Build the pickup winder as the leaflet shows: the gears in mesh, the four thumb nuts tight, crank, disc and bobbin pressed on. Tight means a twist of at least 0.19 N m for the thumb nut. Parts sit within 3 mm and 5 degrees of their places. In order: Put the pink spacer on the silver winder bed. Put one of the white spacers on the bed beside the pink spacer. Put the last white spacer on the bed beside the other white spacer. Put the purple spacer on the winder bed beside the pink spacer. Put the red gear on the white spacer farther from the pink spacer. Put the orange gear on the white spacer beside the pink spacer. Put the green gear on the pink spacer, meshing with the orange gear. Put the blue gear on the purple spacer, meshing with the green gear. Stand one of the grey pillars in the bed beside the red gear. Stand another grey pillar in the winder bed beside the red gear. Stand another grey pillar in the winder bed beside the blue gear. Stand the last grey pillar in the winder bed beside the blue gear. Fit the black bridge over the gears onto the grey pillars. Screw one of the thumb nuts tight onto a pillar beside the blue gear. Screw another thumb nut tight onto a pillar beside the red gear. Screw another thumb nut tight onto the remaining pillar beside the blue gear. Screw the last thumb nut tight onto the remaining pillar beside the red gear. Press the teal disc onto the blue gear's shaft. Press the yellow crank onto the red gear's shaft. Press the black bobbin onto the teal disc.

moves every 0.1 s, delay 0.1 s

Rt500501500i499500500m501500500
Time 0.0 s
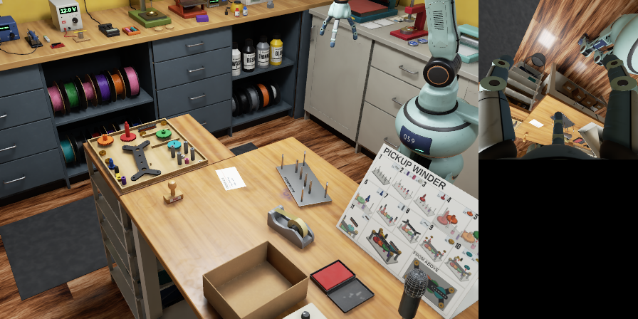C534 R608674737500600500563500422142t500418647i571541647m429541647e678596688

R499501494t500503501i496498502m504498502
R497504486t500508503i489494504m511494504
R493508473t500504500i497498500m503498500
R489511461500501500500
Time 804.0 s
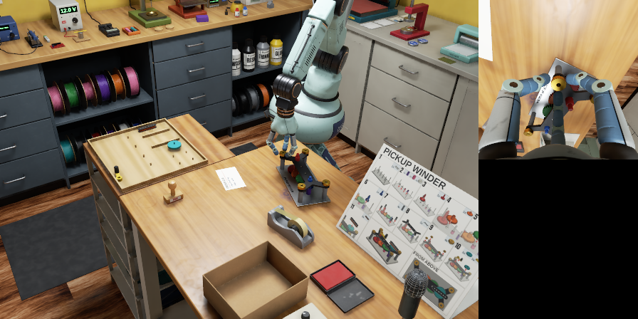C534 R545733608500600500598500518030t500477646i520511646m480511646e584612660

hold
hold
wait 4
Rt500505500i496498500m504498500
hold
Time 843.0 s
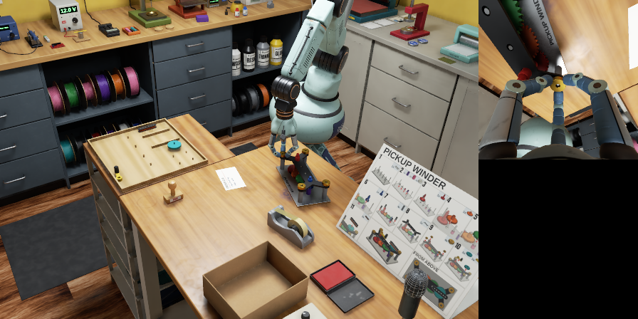C534 R545735609502600500421502561020t500482646i516507646m485509646e582613659

hold
hold
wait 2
R500500501500511500500
R500500501501522500500t501511495i487498495m509490495
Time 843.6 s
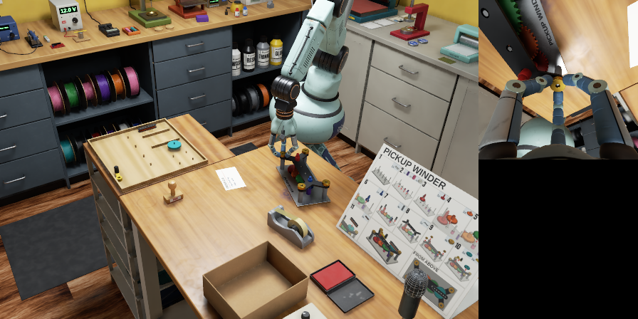C534 R545735609502600500425502566020t500481646i516507646m485509646e582613659

R500499501501526500500
R500499500501525500500
R499500500500516500500
hold
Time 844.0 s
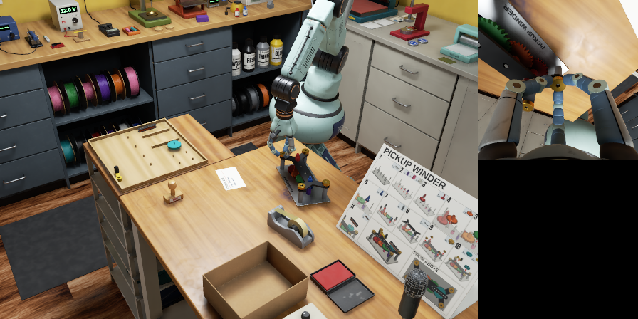C534 R545735609502600501449501586020t500482646i516507646m485509647e583613659

R500499501t501511495i487499494m508489494
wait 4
Rt500506498i493500498m504494498
Rt500499500i499500500m500500501
Rt500498500i502501500m498501500
Rt500496500i503502500m496502500
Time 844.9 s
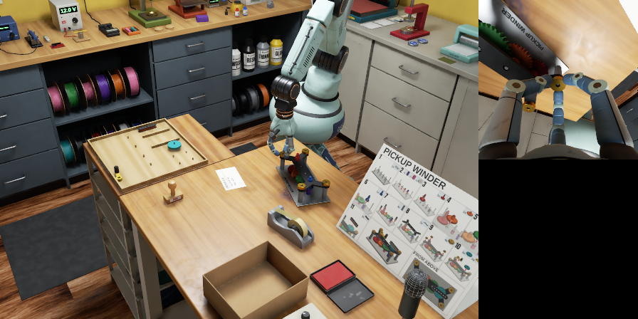C534 R545734609502600500451501587023t500479646i518508646m484510647e583613659

hold
Rm498501500
Ri501502500m498501500
Ri501502500
Rt500499500i501502500
hold
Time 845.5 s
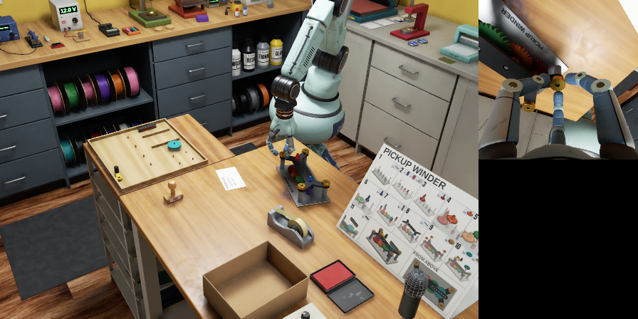C534 R545734609502600500451501587031t500476646i520511646m480512647e583613659

hold
Ri501501500
hold
R500501500500501500500
R500501499500504500500
R500501499500505500500
hold
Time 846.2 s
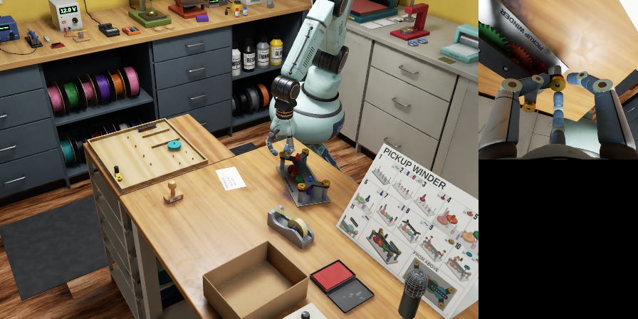C534 R545735609502600500453501588032t500476646i521512646m480512647e582613659

hold
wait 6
R499500500
hold
hold
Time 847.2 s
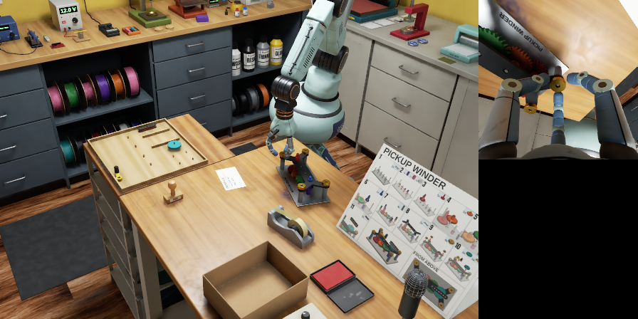C534 R545735609502600500456501590032t500476646i521512646m480512647e582613659

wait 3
Rt500510500i491495500m505497499
hold
Rt500505500i494497500m505497500
Rt500501499i499500500m500499500
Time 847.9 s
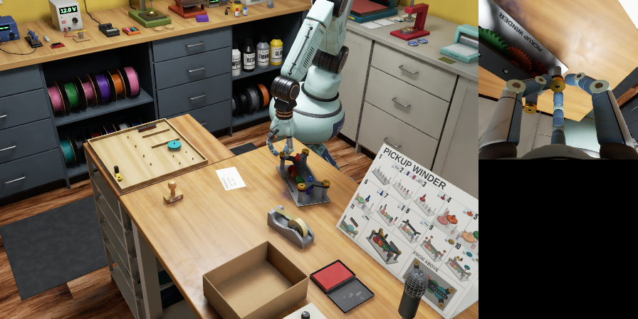C534 R545735608502600500456501590023t500481647i516509647m482511647e582613659

Rt500511495i488493494m512492494
Rt500521489i477487485m523486485
Rt500527484i470483477m530482477
Ri471484478m529482478
Rt500526485
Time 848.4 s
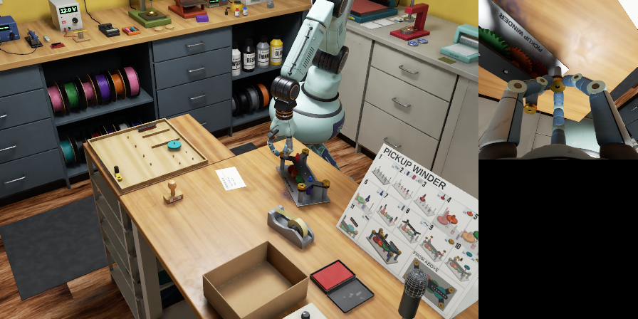C534 R545735608502600500456501590019t500482646i514507646m484510646e582613659

Ri472485479
Rt500525486
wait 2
R500499500501507500500
R501499500501515500500
R501499500500518500500
R500499500500518500500m527479479
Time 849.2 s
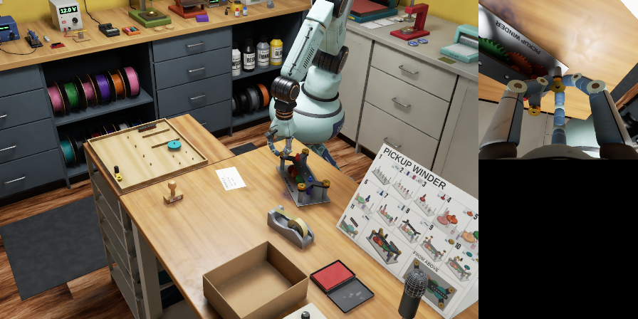C534 R545735608502600500469500595018t500483646i515506645m486512646e582613659

R500500500500517500500i470488479m525477479
R500500500500517500500t500522488i472491482m522477482
R500500500501518500500t500524486i469491480m523474479
R500500500501516500500i468492480
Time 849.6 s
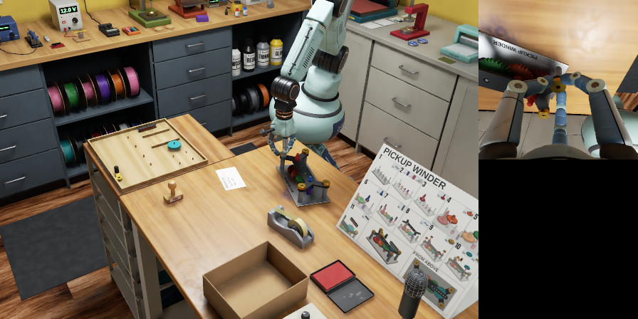C534 R545735608503600500497500600018t500483646i516504645m487514645e582613659

R501500500500510500500i468493480m523473479
R501500500500504500500m522472478
hold
Ri467494480m522471478
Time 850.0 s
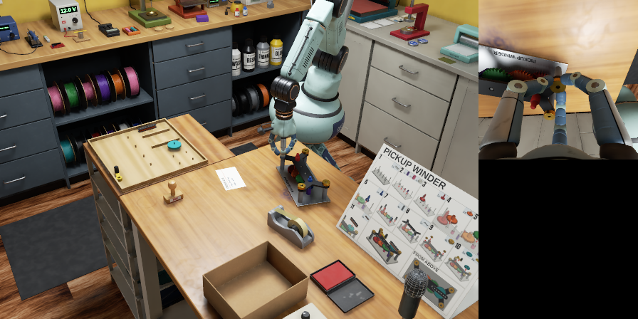C534 R545735608503600500506500600018t500483646i516504645m487514645e582613659

hold
Ri467495480m521470478
hold
hold
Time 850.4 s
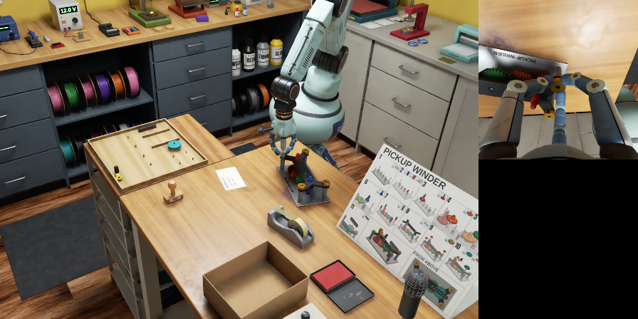C534 R545735608502600500506500600018t500483646i515505645m486513646e582613659

R501500500t501524486i467495480m522470478
hold
hold
Rt500513494i484495492m513483490
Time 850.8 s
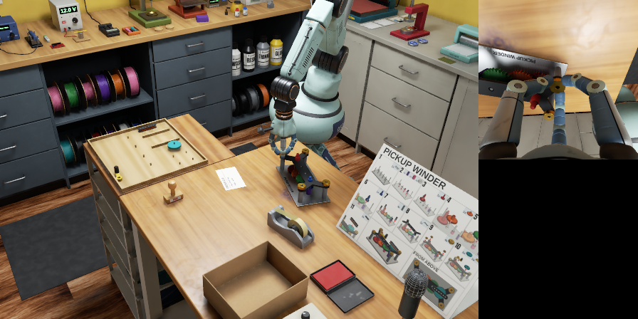C534 R545735609502600500506500600018t500483646i514507645m485512646e582613659

Rt500501500i501497500m501500500
Rt500498500i504498500m498502500
Rt500497500i505499500m496502500
Rt500495499i507500500m494502500
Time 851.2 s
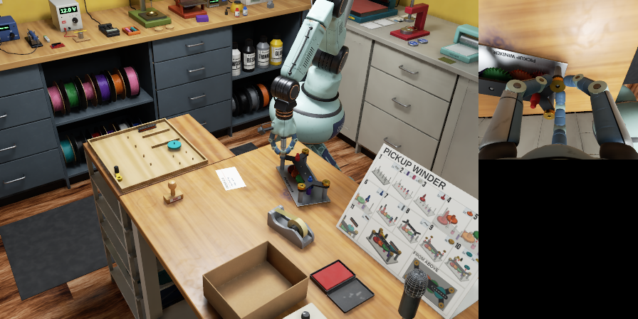C534 R545735609502600500506500600023t500480647i515510646m485514646e582613659

Rt500494499i507501500m493501500
Rt500496500i505503500m496499500
Ri502503501
hold
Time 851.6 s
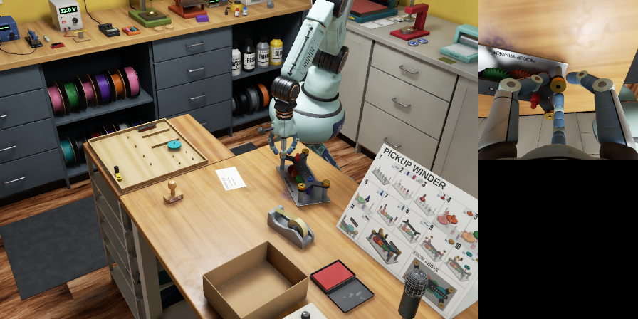C534 R545735608503600500506500600035t500475646i522511646m478514646e582613659

hold
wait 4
R500499500500497500500
R500499500500492500500
R500499500500486500500
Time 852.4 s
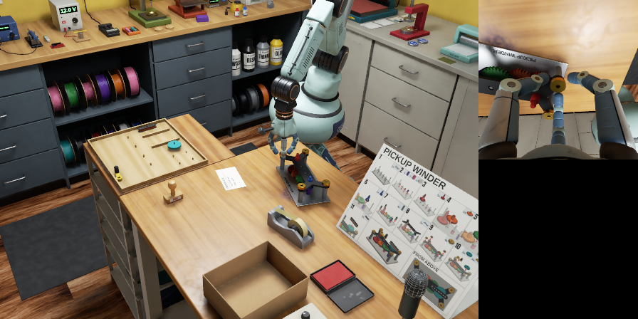C534 R545735608503600500503500600035t500474646i523513647m478513646e582613659

R500500500500482500500
R500500500500480500500
R500500500500480500500
R500499500500480500500
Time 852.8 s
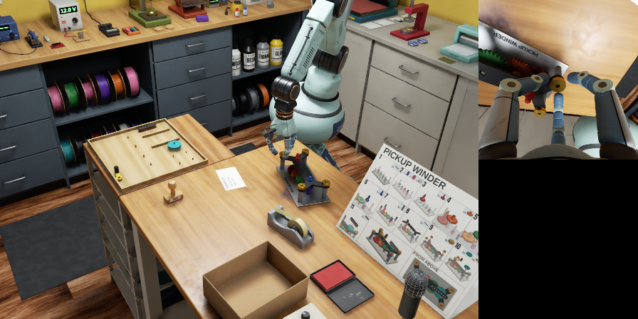C534 R545735608502600501476500597035t500474646i523513647m478513646e582613659

R499499500500482500500
R499500500500488500500
R500500500
hold
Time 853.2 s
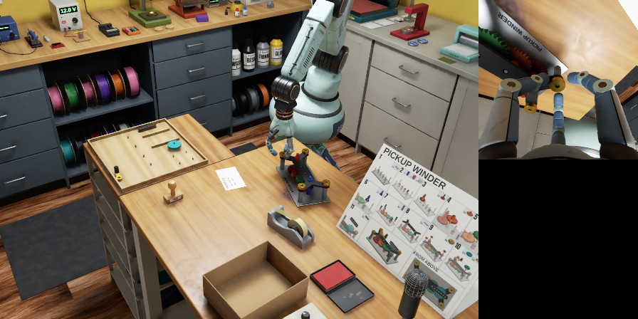C534 R545735609502600501456500590035t500474646i523513647m478513646e582613659

hold
hold
Rt500511500i490494499m509494500
hold
Rt500505500i495497500m509495501
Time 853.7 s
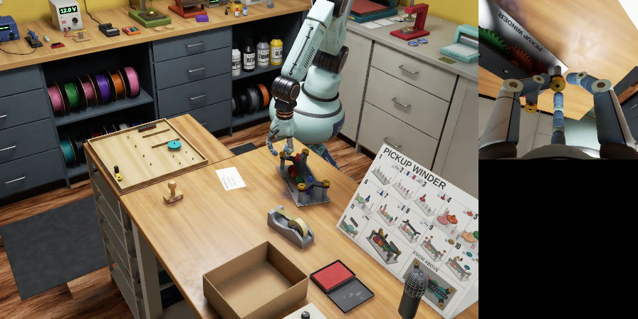C534 R545734608502600501456500590026t500480647i518510647m481511646e582613659

Ri499500500m501499500
Rt500511495i488493493m512493493
Rt500520490i477487486m522487485
Rt500520490i478488486m522487485
hold
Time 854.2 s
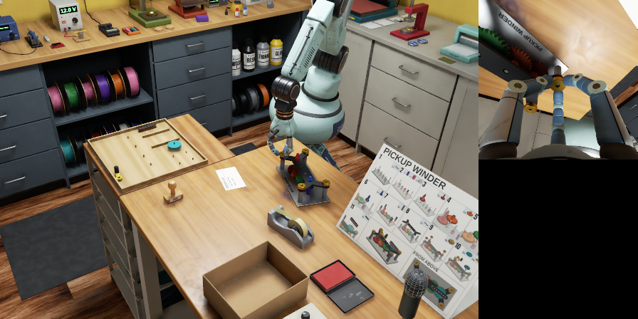C534 R545734608502600501456500590019t500482647i515508646m484509646e582613659

Rt500519490i479487486m523487485
Rt500520490i478487486
Rt500520489i478486485m524486484
Ri477486485
Rt500521489i477486484m525486483
R500500500500504500500t500523487i474484481m528484480
R500500500500511500500t500525486i472483479m530483478
R499499500500515500500
R499499500500517501500m528482478
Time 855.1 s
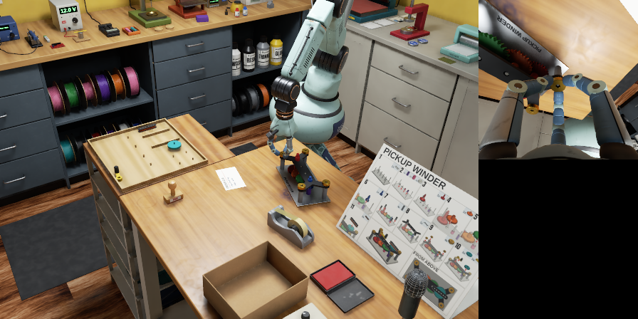C534 R545735608502600501466500594019t500483646i515507646m485510646e582613659

R499499500501518501500m527480478
R499499500501517500500i470486479
R499499500500518500500i468488478m525478479
R498499500500518500500
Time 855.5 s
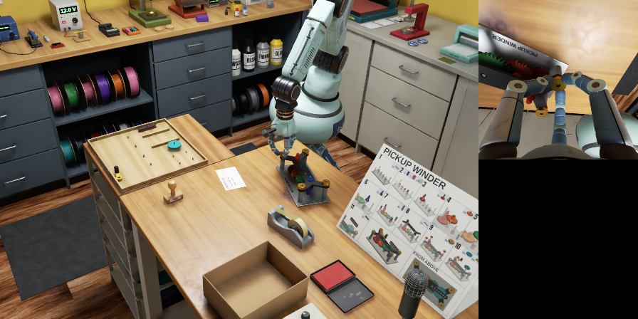C534 R545735608502600502487499599019t500483646i517504646m488512645e583613659

R499499500500514500500t500525485i468491479m523475479
Rt500520490i475497487m517477485
Rt500519490i476498488m516475485
Rt500521488i473497485m518473482
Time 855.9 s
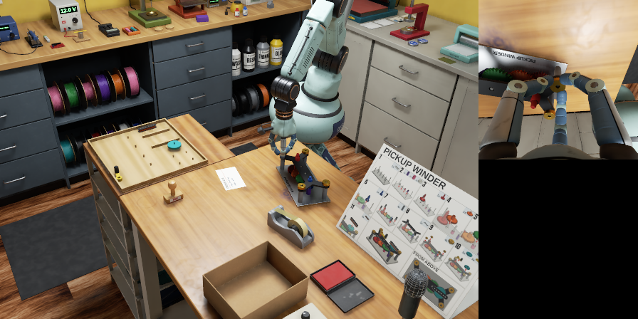C534 R545735608502600501506499600018t500483646i515502645m488514646e582613659

Rt500524486i470496482m521471479
Rt500525485i468495480m522470477
R501499500i468496480
Ri468496481m521469477
hold
Ri468497481m521468477
hold
Rt501525485i468499481m521467476
hold
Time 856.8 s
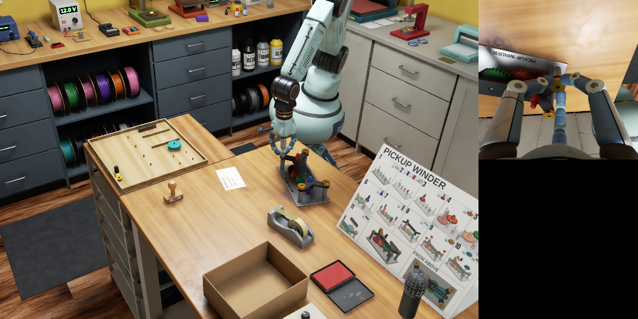C534 R545735608502600501506499600018t500483646i515503645m487513646e582613659

hold
Rt500513494i483498492m516483489
Rt500499500i500499500m501500500
Rt500498500i502500500m499501500
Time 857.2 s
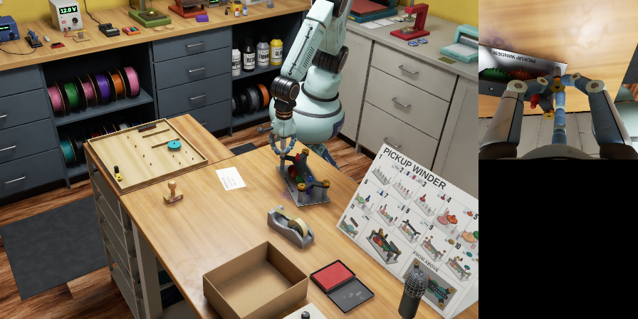C534 R544735608502600501506499600019t500483646i515504645m486513646e582613659

Rt500496500i503502500m497501500
Rt500494500i505506500m493501500
Rt500494500i505508500m492500500
Rt500496500i504507500m495499500
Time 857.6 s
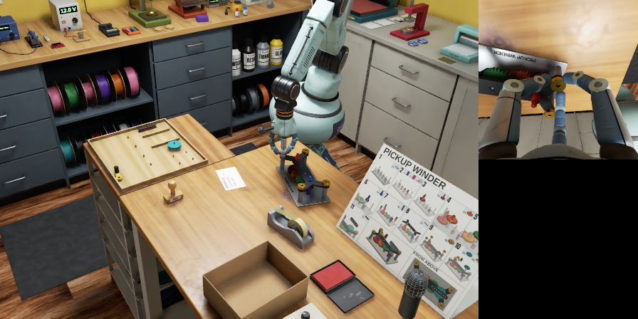C534 R545734608502600501506499600031t500476646i520509646m480515646e583613659

Rm498498500
Ri500501501
hold
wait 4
R500500500500497500500
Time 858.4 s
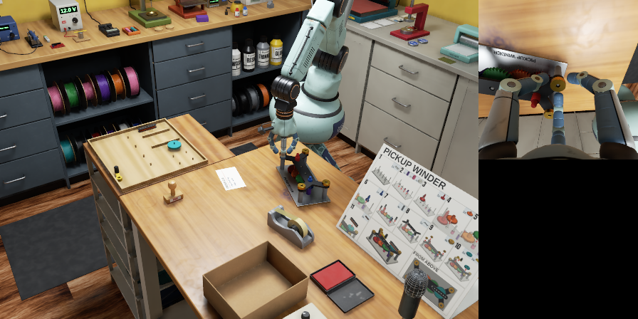C534 R545734608502600501506499600035t500474646i522512647m478513646e582613659

R500500500500492500500
R500500500500486500500
R500500500500482500500
R500500500500480500500
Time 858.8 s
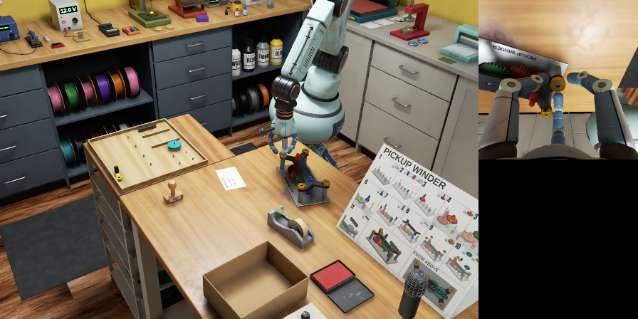C534 R545734608502600501494499600035t500474646i522512647m478513646e583613659

R500501500500480500500
R500501500500480500500
R500500500500482500500
R500500500500489500500
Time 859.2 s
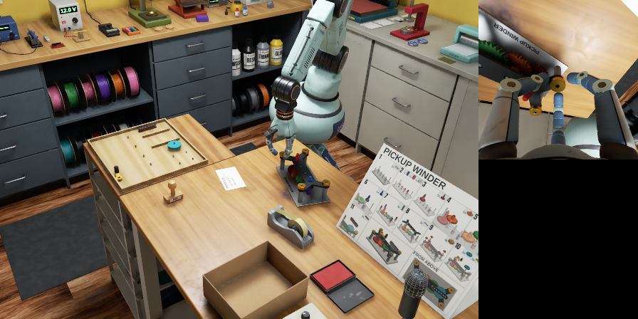C534 R545735609502600502462499592035t500474646i522512647m478513646e583613658

R500500500500496500500
hold
hold
hold
Rt500511500i490495500m510494500
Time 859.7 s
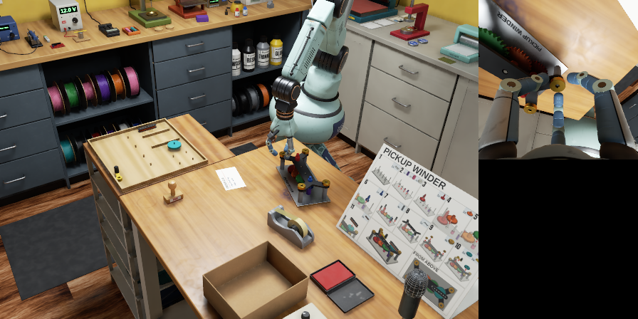C534 R545735609501600502456499590035t500474646i522512647m478513646e583613658

Rt500506498i492496496m507495497
Rt500503500i496498499m503498500
Rt500503499i497498499m503498499
Rt500513495i486492494m515491493
Rt500522489i475485484m526484483
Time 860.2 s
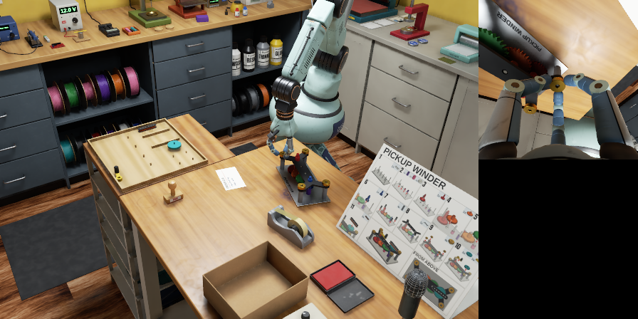C534 R545735609501600502456499590023t500480646i516509646m483510646e583613658

Rt500525486i471483479m530482478
hold
hold
R500499500i473483480
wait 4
R500498500
hold
hold
R500498500500507501500
R500499500500514501500i474482480m530484478
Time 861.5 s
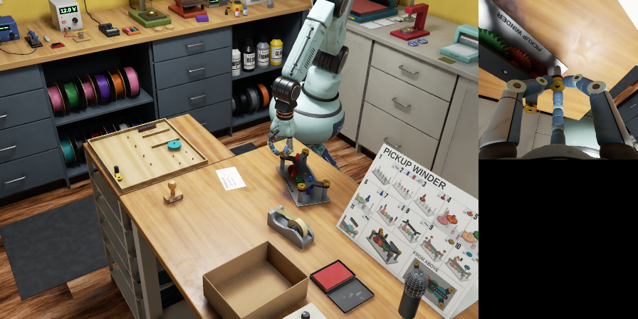C534 R545735609501600502457499590019t500482646i514509645m484509646e583613658

R500499499500517500500
R500499499500517500500t500521488i475485483m526484481
R499499499501517501500t500523487i473486481m526482480
R499499499501518501500i470487480m526480479
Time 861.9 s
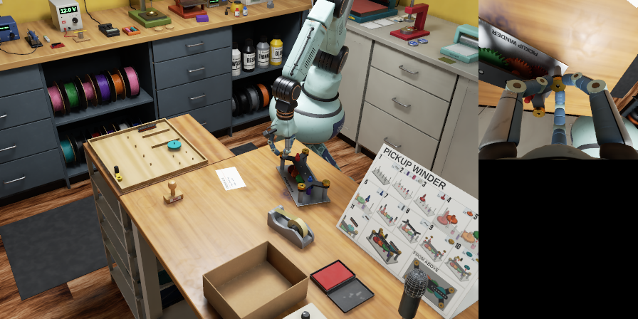C534 R545735609501600502481498598019t500482646i516505646m487512645e583613658

R499499499500518500500m525478479
R499498500500516500500
R500498500500510500500t500523487i470490480m524475479
Rt500521488i473494484m521475481
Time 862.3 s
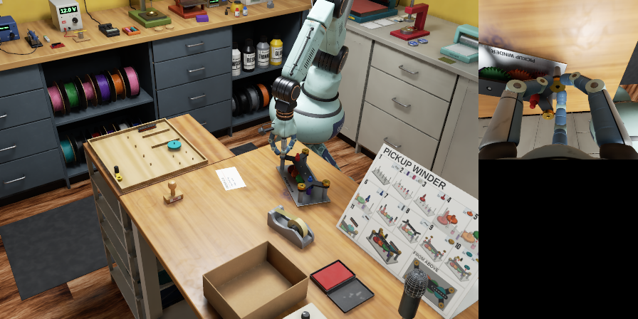C534 R545735608501600502506498600018t500483645i515503645m488514645e583613658

Rt500517491i477498488m516476485
Rt500520489i473497485m519474482
Rt500522487i471495482m521472479
Rt500523486i469495481m523471477
Rm523470477
Ri469496482m522470478
Rt500523487
Ri469497482m521469477
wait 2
Rt500512494i484496492m515485490
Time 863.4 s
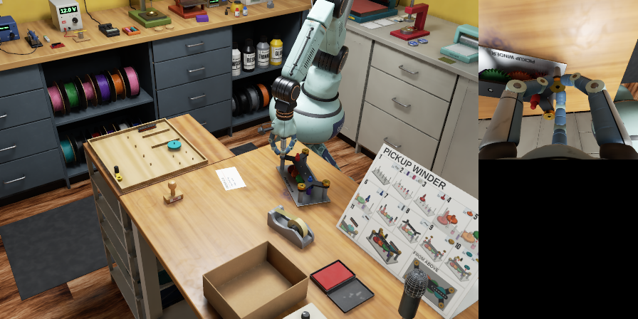C534 R545735608501600502506498600018t500483645i515504645m487514646e583613658

Rt500501500i500499500m501500500
Rt500498500i502501500m498501500
Rt500496500i503503500m496501500
R500500500t500494500i505506500m494500500
Rt500493500i505508500m493498500
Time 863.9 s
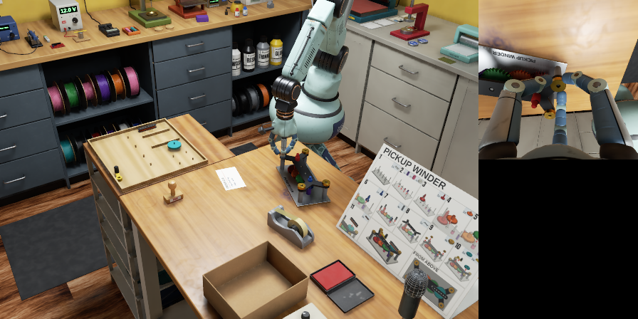C534 R545734608501600502506498600027t500479646i519507646m483516646e583613658

Rt500496500
Rt500499500i502503500m497498500
Rt500500501i500501500
hold
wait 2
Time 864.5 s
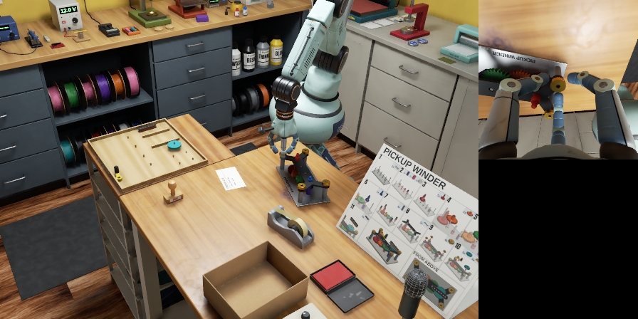C534 R545734608501600502506498600035t500475647i522513646m478513646e583613658

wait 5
R500501500
hold
hold
hold
R500500500500497500500
R500500500500492500500
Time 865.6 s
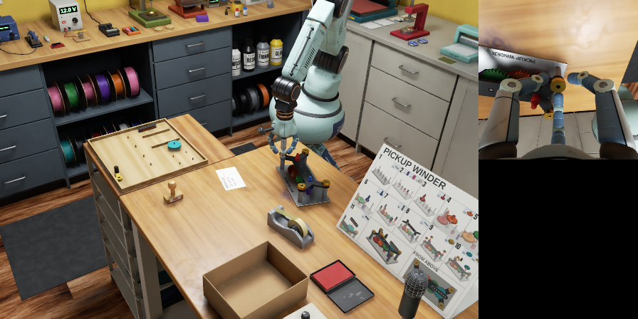C534 R545735608501600502506498600035t500475647i522513646m478513646e583613658

R500500500500486500500
R500500500500482500500
R500500500500480500500
R501500500500480500500
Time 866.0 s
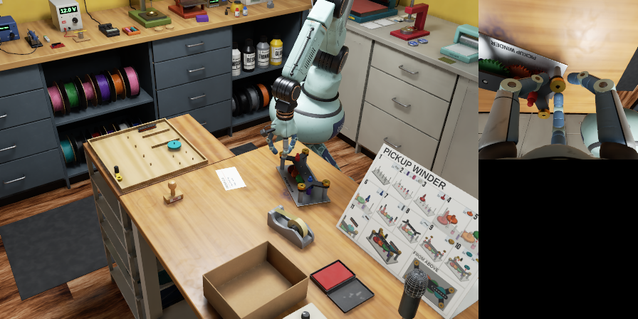C534 R545735608501600502484498599035t500475647i522513646m478513646e583613658

R501501501500480500500
R500501501500481500500
R500500500500488500500
hold
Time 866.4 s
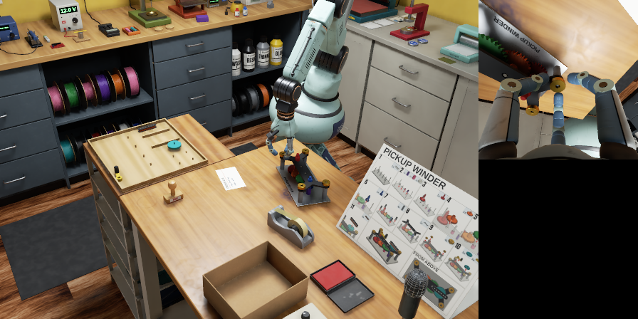C534 R545735609500600503457498590035t500475647i522513646m478513646e583613658

hold
hold
hold
Rt500511500i491495500m509494500
hold
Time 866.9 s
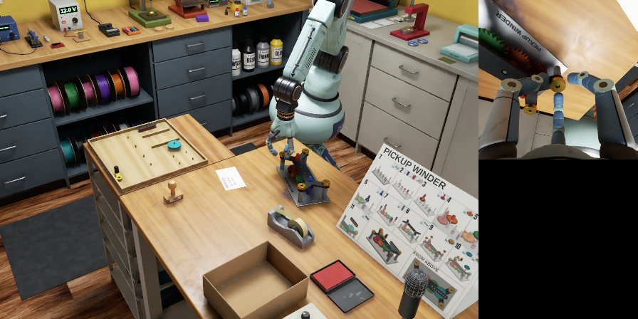C534 R545735609500600503456498590031t500477647i521512646m480512647e583613658

Rt500503500i498499500m502498500
Rt500506497i493496497m508495496
Rt500508496i491495495m510495495
Rt500509497i490494496m510494496
